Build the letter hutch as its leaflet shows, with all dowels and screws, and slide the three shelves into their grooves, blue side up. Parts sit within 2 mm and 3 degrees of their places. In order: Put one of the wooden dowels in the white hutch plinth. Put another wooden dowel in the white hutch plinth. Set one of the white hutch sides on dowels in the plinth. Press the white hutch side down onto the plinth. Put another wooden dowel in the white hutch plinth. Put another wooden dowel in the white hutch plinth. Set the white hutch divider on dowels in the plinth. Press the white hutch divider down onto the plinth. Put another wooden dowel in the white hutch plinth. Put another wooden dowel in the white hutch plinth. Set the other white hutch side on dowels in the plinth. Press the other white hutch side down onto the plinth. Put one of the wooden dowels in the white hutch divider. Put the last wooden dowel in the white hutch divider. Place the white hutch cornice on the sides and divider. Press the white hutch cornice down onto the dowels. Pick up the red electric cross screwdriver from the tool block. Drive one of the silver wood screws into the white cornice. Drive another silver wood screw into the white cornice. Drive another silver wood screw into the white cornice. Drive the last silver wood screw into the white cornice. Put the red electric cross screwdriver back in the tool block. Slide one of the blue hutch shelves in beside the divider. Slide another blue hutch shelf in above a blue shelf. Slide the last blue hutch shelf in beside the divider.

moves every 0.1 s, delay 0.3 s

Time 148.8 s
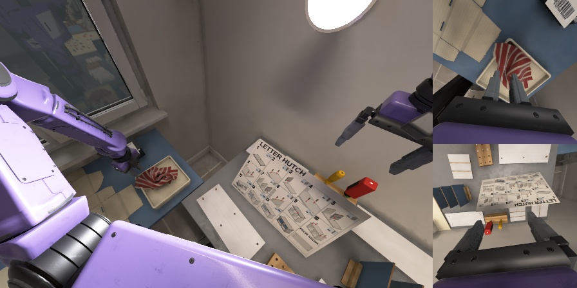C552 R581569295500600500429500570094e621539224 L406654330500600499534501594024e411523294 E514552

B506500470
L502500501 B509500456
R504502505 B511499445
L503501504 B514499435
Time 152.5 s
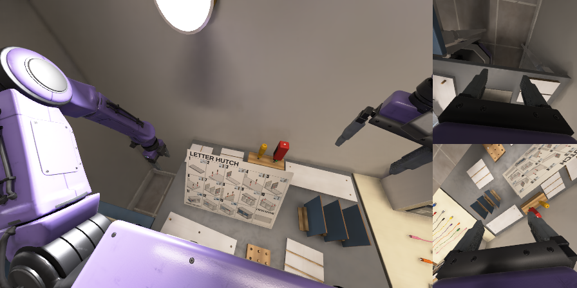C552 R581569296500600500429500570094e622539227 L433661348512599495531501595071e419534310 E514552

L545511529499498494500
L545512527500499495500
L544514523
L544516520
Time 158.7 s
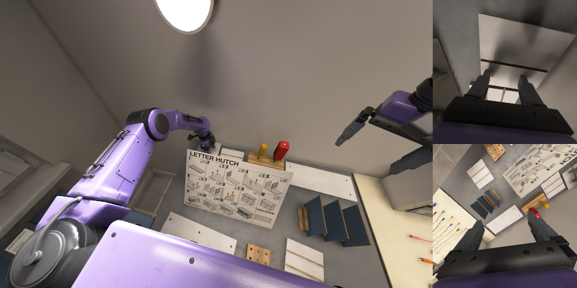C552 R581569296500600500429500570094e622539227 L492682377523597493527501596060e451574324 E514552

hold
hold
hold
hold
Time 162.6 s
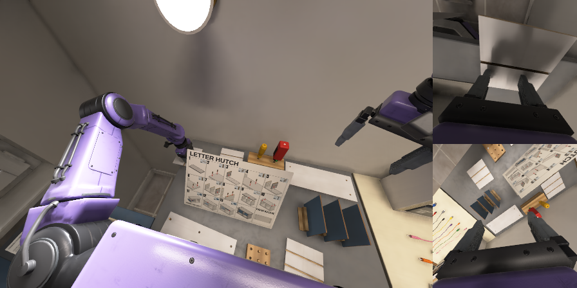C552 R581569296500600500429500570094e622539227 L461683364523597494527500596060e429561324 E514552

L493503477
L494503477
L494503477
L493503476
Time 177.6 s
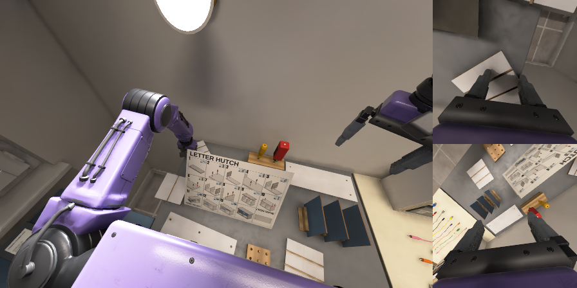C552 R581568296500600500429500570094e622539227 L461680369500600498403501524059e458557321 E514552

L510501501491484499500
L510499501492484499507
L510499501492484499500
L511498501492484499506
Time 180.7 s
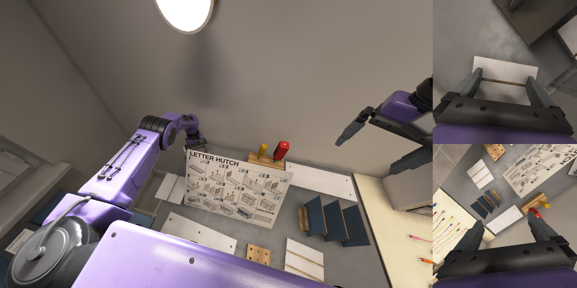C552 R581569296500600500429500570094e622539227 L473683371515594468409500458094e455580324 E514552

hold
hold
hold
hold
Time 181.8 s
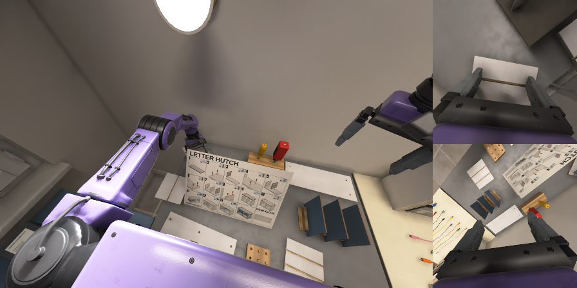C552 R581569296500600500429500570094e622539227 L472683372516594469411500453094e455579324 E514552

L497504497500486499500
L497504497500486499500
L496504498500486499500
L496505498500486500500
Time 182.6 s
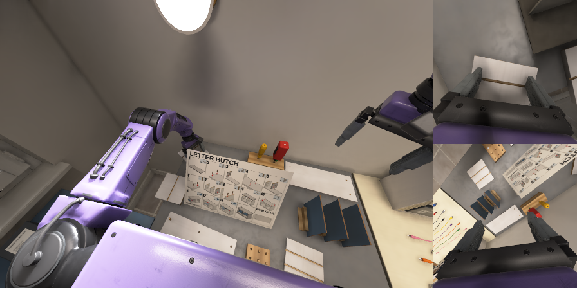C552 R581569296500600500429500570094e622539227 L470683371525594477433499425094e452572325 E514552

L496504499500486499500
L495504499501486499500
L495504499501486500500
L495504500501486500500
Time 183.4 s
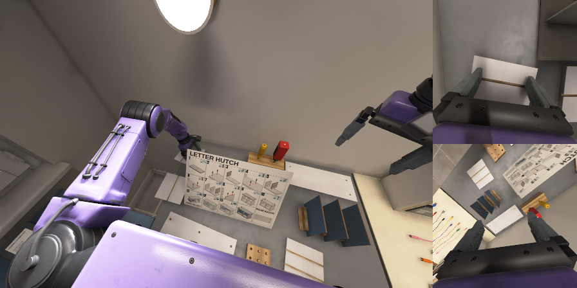C552 R581569296500600500429500570094e622539227 L467683371531594486460500408094e450567325 E514552

L495504488
L494504486
L494504485
L494504485
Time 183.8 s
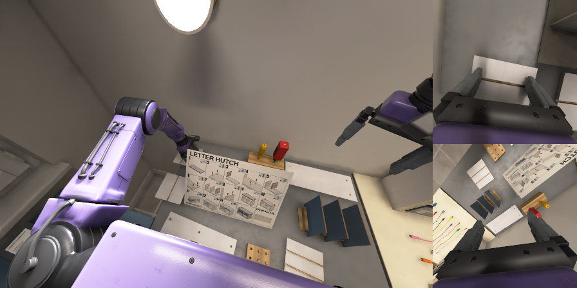C552 R581569296500600500429500570094e622539227 L465683369533594491473500404094e448563325 E514552

L495504486
L496504489
L498504493
L499504497
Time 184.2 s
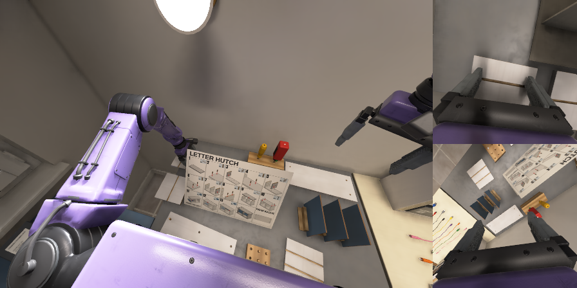C552 R581569296500600500429500570094e622539227 L463683363532594491473500404094e446560324 E514552

hold
hold
L499497500
L499493499
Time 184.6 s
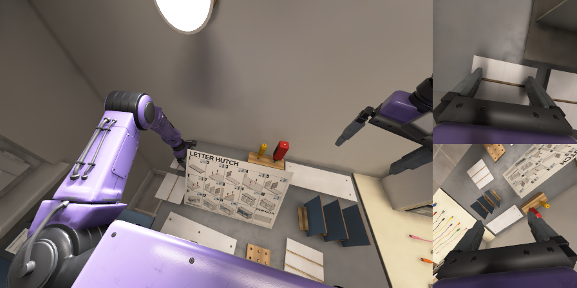C552 R581569296500600500429500570094e622539227 L462683361532594490473499404094e446559324 E514552

L499483500
L499475500501501499496
L496475501503504498500
L493482501506509498495
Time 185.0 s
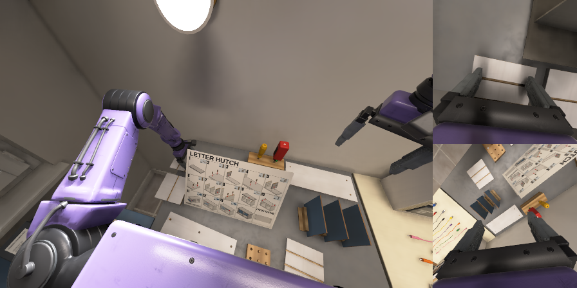C552 R581569296500600500429500570094e622539227 L462681361533594491473500404094e445558323 E514552

L490491502509513497500
L488495503510515496495
L487498503510515495500
L487498504510515495494
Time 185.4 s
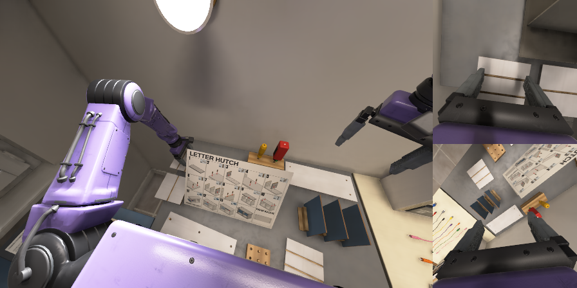C552 R581569296500600500429500570094e622539227 L460673361534594494464507407085e441550321 E514552

L487498503511516496500
L487498502511516496495
L487498502511516496500
L486498502511515495495
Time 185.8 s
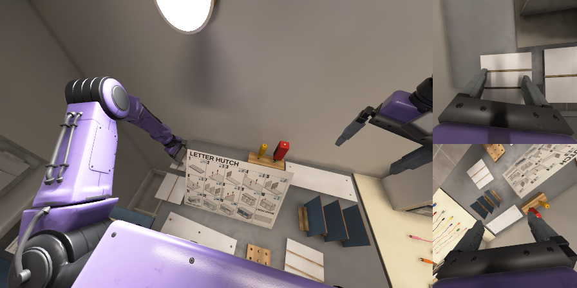C552 R581569296500600500429500570094e622539227 L455672363539592499447522418074e431549321 E514552

L486498502511515495500
L487497502511515496495
L488497502511516496500
L488497502511516496495
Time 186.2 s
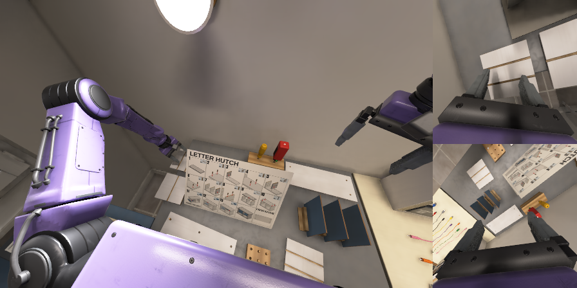C552 R581569296500600500429500570094e622539227 L450671363545589504434536434064e420550319 E514552

L488498502510516496500
L488498501510515496495
L487498501510515495500
L487497501511515495495
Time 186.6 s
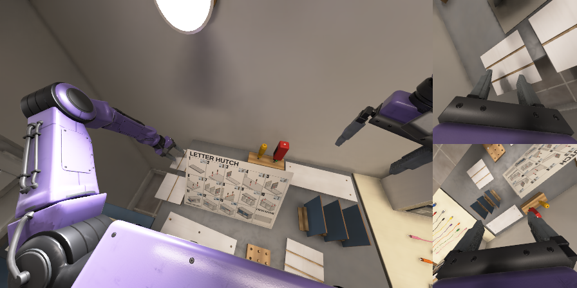C552 R581569296500600500429500570094e622539227 L445670364551586506424548455054e411552316 E514552

L488497502511515496500e484508493
L489497501510514496500
L491498501507511497500
L494499500505508498500
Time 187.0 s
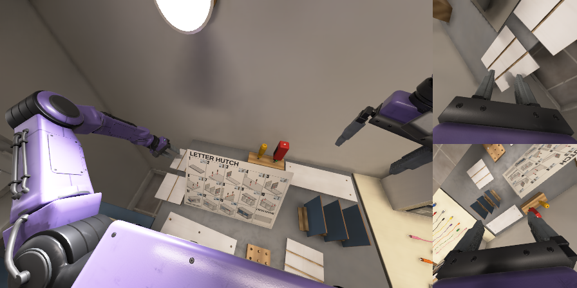C552 R581568296500600500429500570094e622539227 L441669365557582507421557478044e403556313 E514552

hold
L499500500501501500503
L500500500500500500500
L500500500500500500497
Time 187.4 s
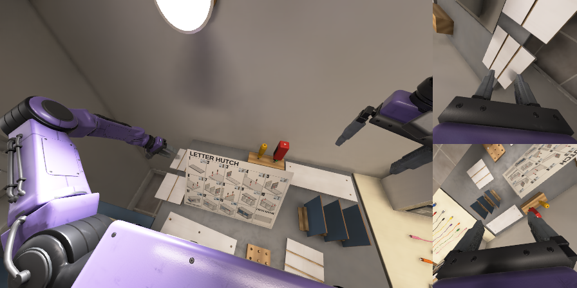C552 R581568296500600500429500570094e622539227 L438669365560580506421560492044e400558312 E514552

hold
hold
hold
L500499500
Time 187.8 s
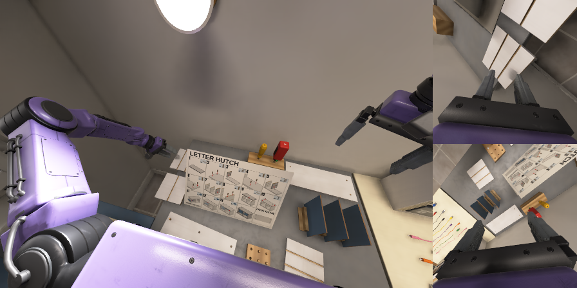C552 R581568296500600500429500570094e622539227 L438669365560580507421560492043e400558312 E514552

R500502500
R500505500e500505500 Le500501499
R500509500e500509500 Le499502498
R500511500e500512500 Le499503497
R500513500e500513500 Le499502496
R500516500e500516500 L500499500e500503495
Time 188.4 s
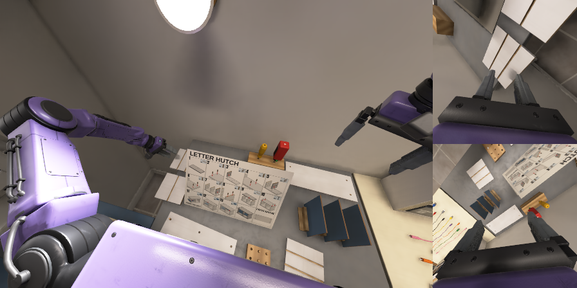C552 R581569296500600500429500570094e622539227 L438668365560580507421560492043e400557312 E514552

R500518499e500519500 Le500504494
R500520499e500521500 Le500505494
R500521500e500522500 Le500506493
R500523500e500523500 Le501506493
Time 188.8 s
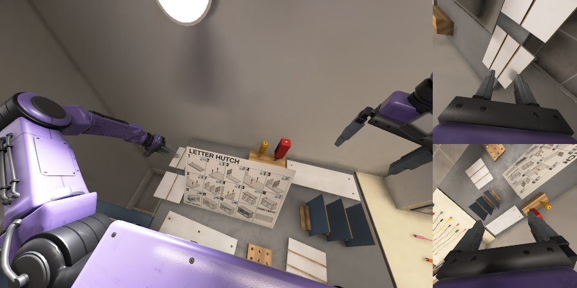C552 R581569296500600500429500570094e622539227 L438663365560580507421560492043e400553310 E514552

R500524500e500524500 Le501507492
R500525500e500524500 Le501507492
R500526500e500525500 Le502508492
R500526500e500525500 Le502508492
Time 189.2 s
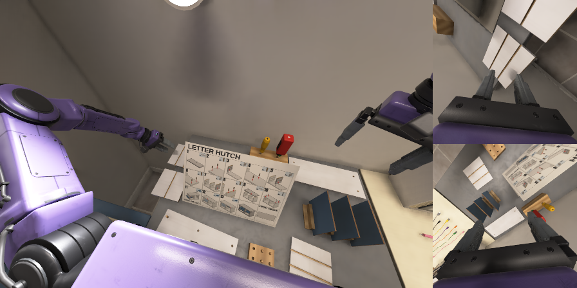C552 R581569296500600500429500570094e622540227 L438654365560580507421560492043e400547307 E514552

R500525500e500525500 Le502509491
R500524500e500524500 Le502509491
R500523500e500524500 Le503510491
R500521499e499523500 Le503510491
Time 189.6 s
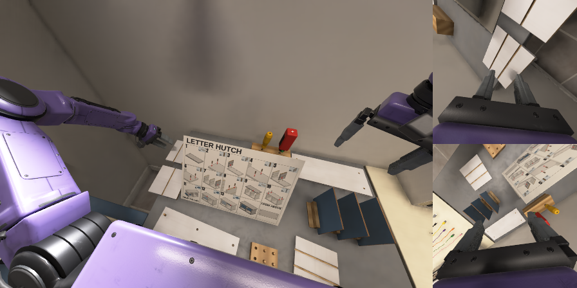C552 R581569296500600500428500570094e622539227 L438646365560580507421560492043e400541304 E514552

R500519499e499521500 Le503510492
R500517500e500518500 Le502509493
R500516500e500516500 L500500500e502508494
R500513500e500513500 L500501500e501507496
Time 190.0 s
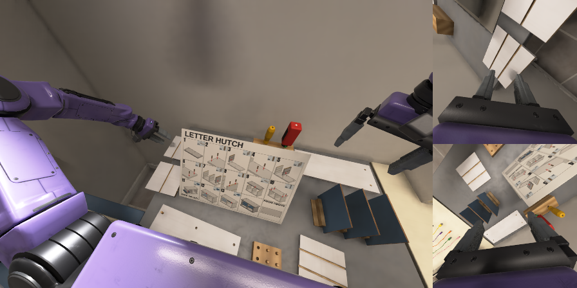C552 R581569296500600500429500570094e622540227 L438636365560580507421560492043e401535300 E514552

R500510500e500510500 L500501500e501506497
R500507500e500507500 Le501504498
hold
hold
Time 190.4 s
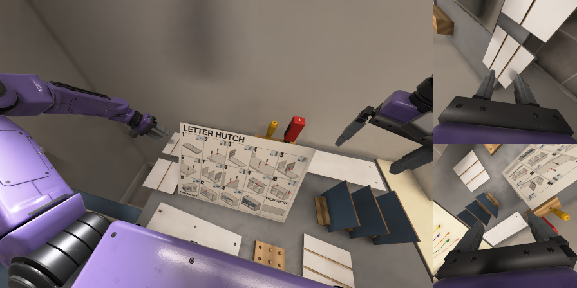C552 R581568296500600500429500570094e622539227 L438630365560580507421560492043e402531298 E514552

hold
L500501500500500499500
L500502500500500497500
L499503500500500495500
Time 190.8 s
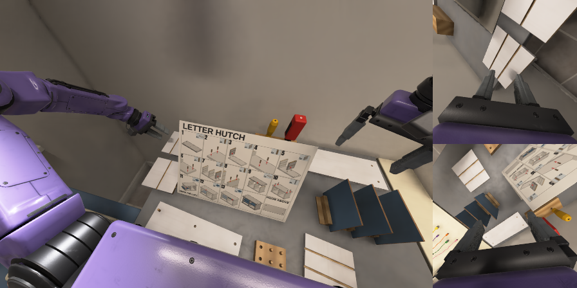C552 R581568296500600500429500570094e622539227 L438629365560580506421560492043e402531298 E514552

L498505500501500491500
L498506500502500486500
L497508500502500482500
L497509501502501481500
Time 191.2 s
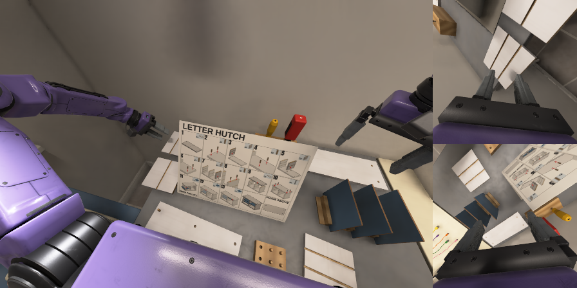C552 R581568296500600500429500570094e622539227 L438630365565576507425565492043e399534298 E514552

L497509500502501481500
L497509500502500481500
L497508500502500481500
L496508501502500480500
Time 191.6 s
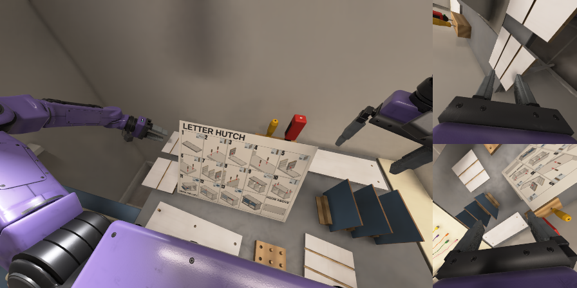C552 R581568296500600500429500570094e622539227 L437632365579561507439579494043e391543297 E514552

L496508501502500480500
L495508501502500481500
L494507500502500481500
L494507500502500481500
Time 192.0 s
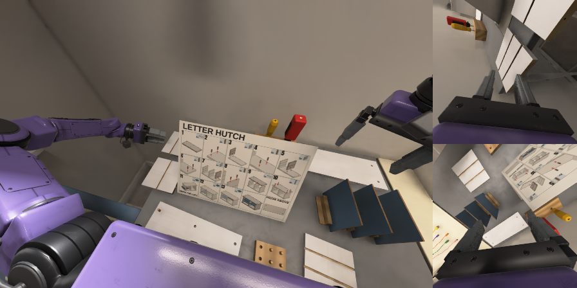C552 R581568296500600500429500570094e622539227 L436636365593537508464593496043e384561297 E514552

L494507500502500480500
L496509500502500481500
L498515499501500486500
L501519500501500493500
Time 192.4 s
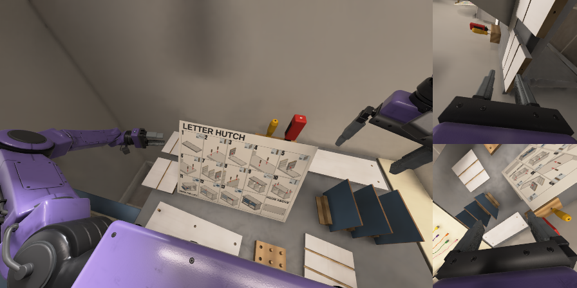C552 R581568296500600500429500570094e622539227 L434638366598516508484599498043e384570300 E514552

L503518500
L503513500500500499500
L503507500
L501503500
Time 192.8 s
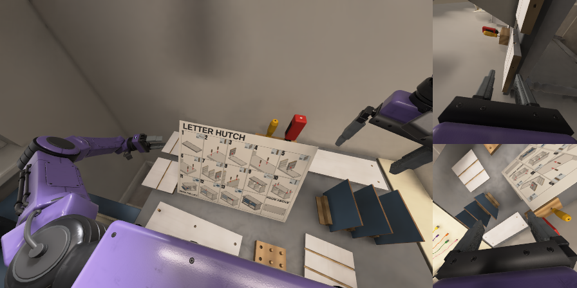C552 R581568296500600500429500570094e622539227 L433644366600500508500600500043e390583305 E514552

hold
hold
L506500500
L511500500
L516499500
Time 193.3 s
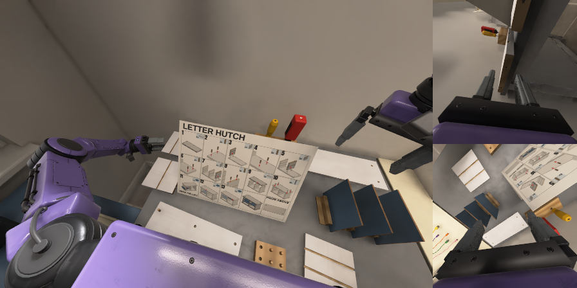C552 R581568296500600500429500570094e622539227 L434646366600499508501600500043e391584306 E514552

L516499501
L516499501
L515500501
L515500501
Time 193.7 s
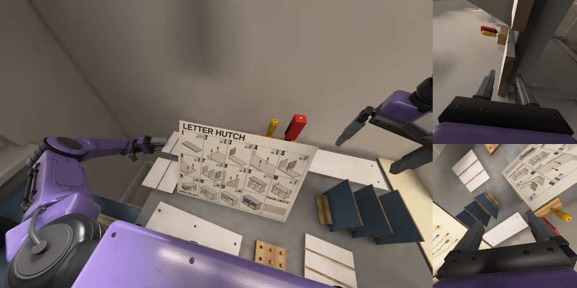C552 R581568296500600500429500570094e622539227 L439646366600499508501600500043e391583306 E514552

L514500501
L510499501
hold
hold
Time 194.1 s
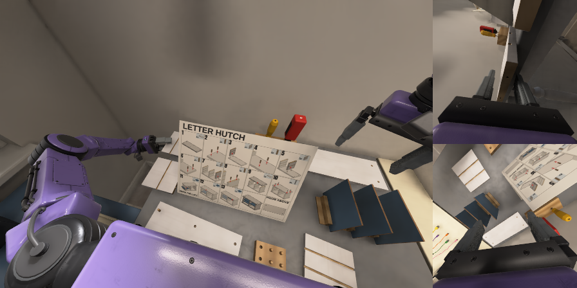C552 R581568296500600500429500570094e622539227 L444646366600499508501600500043e392582307 E514552

L500500500
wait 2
L500500500500500500460
L500500500500500500460
L500500500500500500472
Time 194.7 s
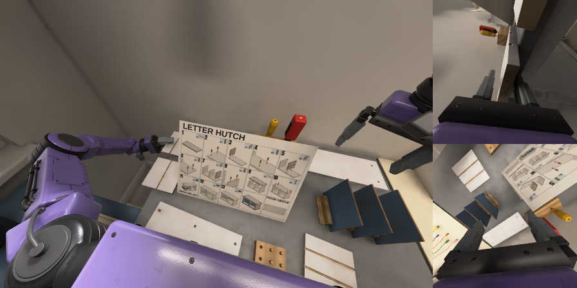C552 R581568296500600500429500570094e622539227 L445646366600499508501600500043e393582308 E514552

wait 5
L500498500
L499496501
L498493501
L497490501
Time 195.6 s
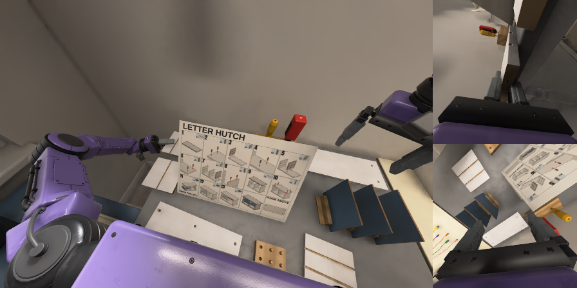C552 R581568296500600500429500570094e622539227 L445646366600500508500600500019e393582308 E514552

L497491500
L498493500
L499496500
hold
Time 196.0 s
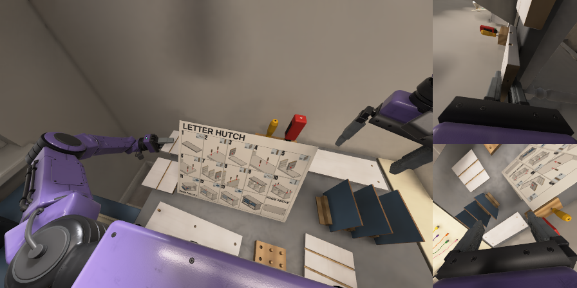C552 R581568296500600500429500570094e622539227 L445643367600500508500600500019e391580307 E514552

hold
hold
R500498500 L500498500
R500493500e500493500 L500492500e501492501
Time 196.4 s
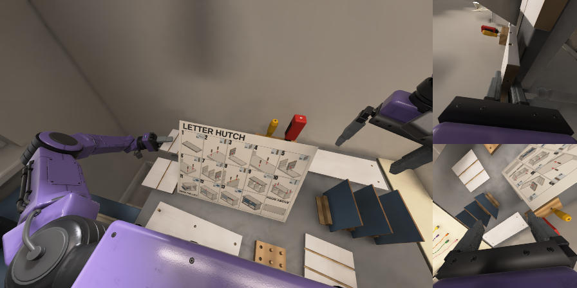C552 R581568296500600500429500570094e622539227 L444642367600500508500600500019e391579307 E514552

R500485500e500485500 L500484500e501483501
R500477499e500478500 L501476499e500476500
R501471499e499474500 L501470498e498472498
R501472499e499474500 L500471499e498473498
R500473499e499475500 L500473500e499474499
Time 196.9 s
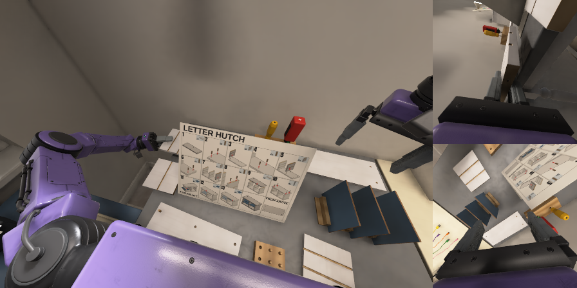C552 R581568296500600500429500570094e622538227 L444641367600500508500600500019e391579307 E514552

R500478500e500477500 L500478500e500478500
R500477500e500477500 L500477500e500477500
R500477500e500477500 L500476500e500477500
R500477499e500477500 L500476500e500477500
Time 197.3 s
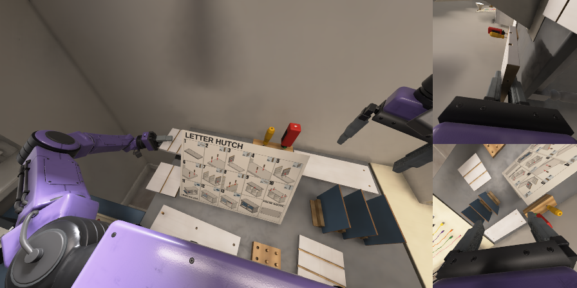C552 R581567296500600500428500570094e622538227 L444640367600500508500600500019e391578306 E514552

R500477499e500477500 L500477499e500477500
R500479499e501478500 L500479499e501479501
R500485500e502481500 L500484500e503482502
R500493500
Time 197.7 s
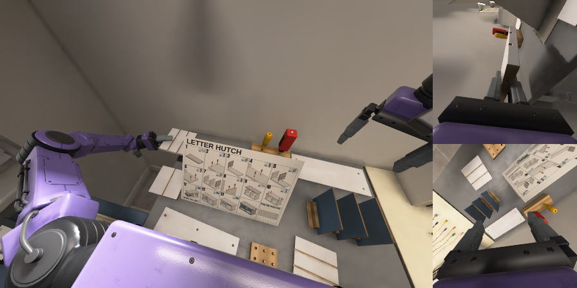C552 R581567296500600500429500570094e622538227 L444640367600500508500600500019e391578306 E514552

hold
hold
L500498500
hold
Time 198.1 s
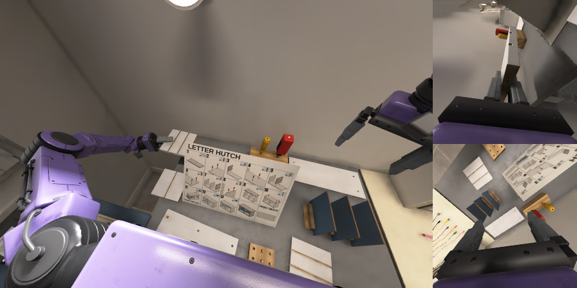C552 R581569296500600500429500570094e622539227 L444642367600500508500600500019e392579307 E514552

hold
L501498499501500501500
L501498498502500504500
L501498496503500508500
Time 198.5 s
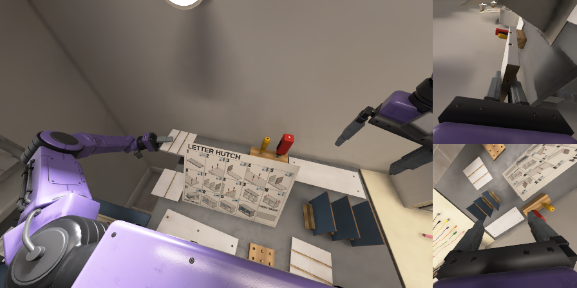C552 R581569296500600500429500570094e622539227 L444642367600500508500600500019e392579307 E514552

L501498494504500512500
L501498493505501515500
L500498492506501516500
L500497492506501517500
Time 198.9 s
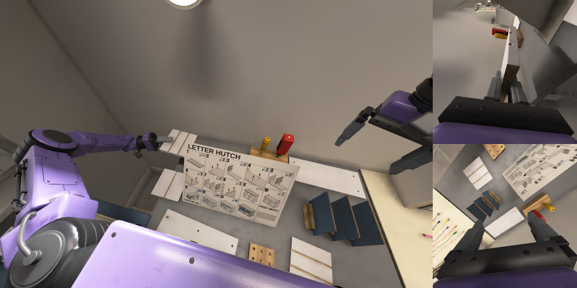C552 R581569296500600500429500570094e622539226 L445642366599507508493600502019e390576306 E514552

L500497493505500517500
L500497493505501517500
L499497493505501516500
L499496493506501516500
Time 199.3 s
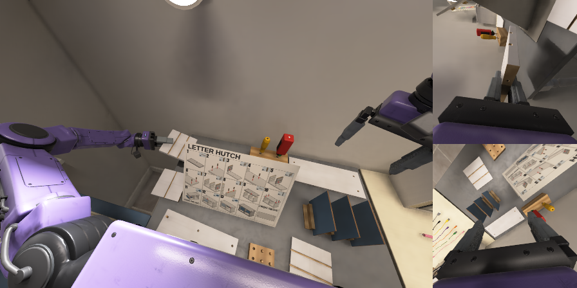C552 R581569296500600500429500570094e622539227 L445641363595530509469595511019e386564300 E514552

L499496493506501516500
L499496493505501517500
L499497493505501517500
L499497493505500517500
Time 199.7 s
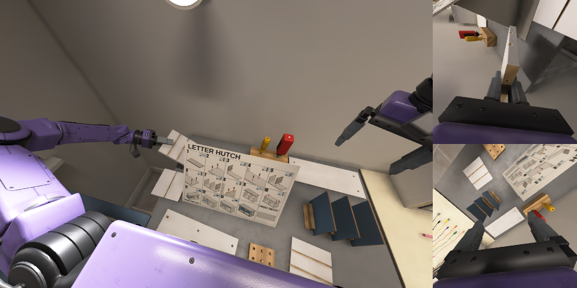C552 R581569296500600500429500570094e622539227 L444640361586549512450585518019e385554296 E514552

L499497493506501516500e517467497
L498497493506501516500e519467497
L498497493505501517500e521469497
L498497494505500517500
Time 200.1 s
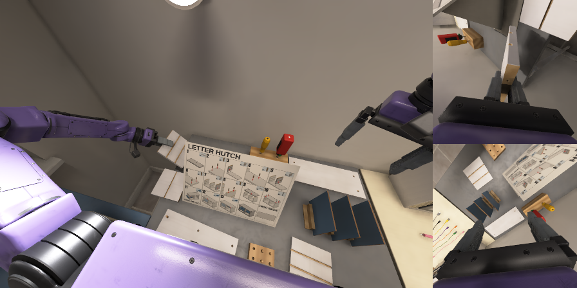C552 R581569296500600500429500570094e622539227 L444640358574566515433570524019e390542294 E514552

L498496494505500517500
L498495493506501517500
L498495493506501517500
L497495493505501517500
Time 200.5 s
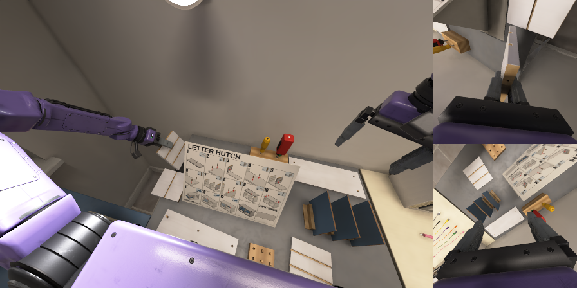C552 R581569296500600500429500570094e622538227 L443639356558579520419552528019e397531293 E514552

L497495494505500517500
L497494494505500516500
L498494494506501516500
L498494494505501516500
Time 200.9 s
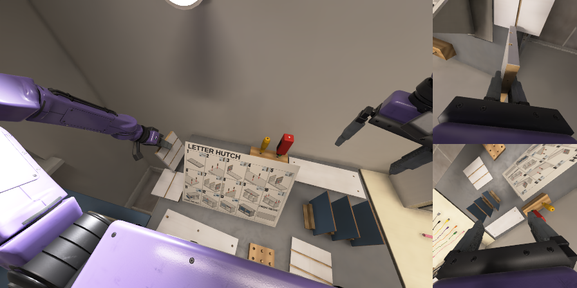C552 R581569296500600500429500570094e622538227 L442637354539588526410530532019e408521291 E514552

L498495494505501515500
L499496495504500512500
L499497497503500508500
R500499500 L499498499501500504500
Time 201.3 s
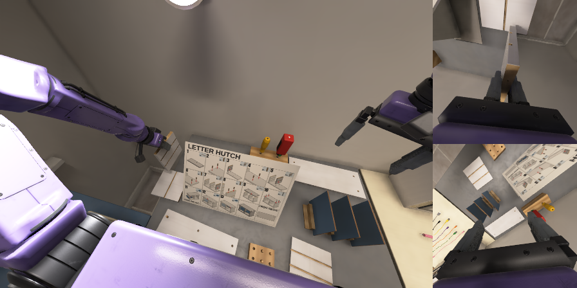C552 R581569296500600500429500570094e622538227 L441635352520592532406509534019e422514289 E514552

hold
hold
hold
hold
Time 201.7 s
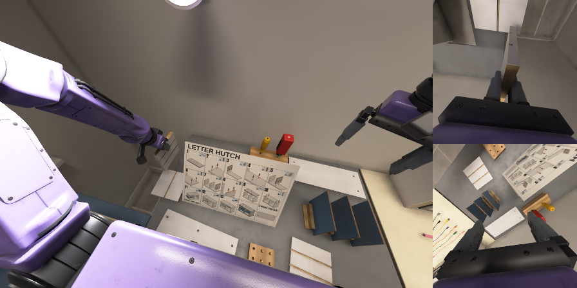C552 R581568296500600500429500570094e622538227 L440635351514593535406501534019e427512289 E514552

hold
hold
B497500500
B489500500
B477500500
